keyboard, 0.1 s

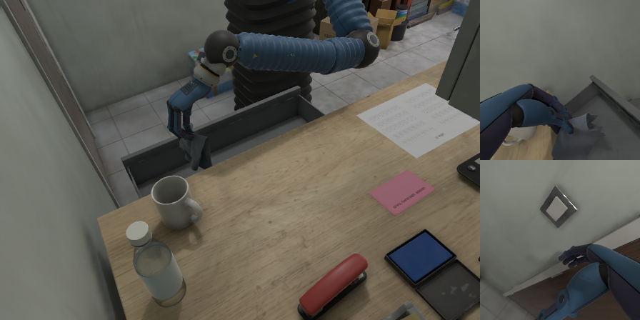R -611 261 1112, 0 100 0, -87 0 -49, 116, tips 15 -27 139, 23 111 142, 6 111 142, -11 111 137. L -193 568 687, -13 99 -9, 82 16 55, 0, tips 14 -31 144, 23 -45 143, 6 -46 142, -10 -42 138. Camera 777, -6 71 71, 100 9 0

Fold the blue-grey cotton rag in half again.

L> a2 f18 e1
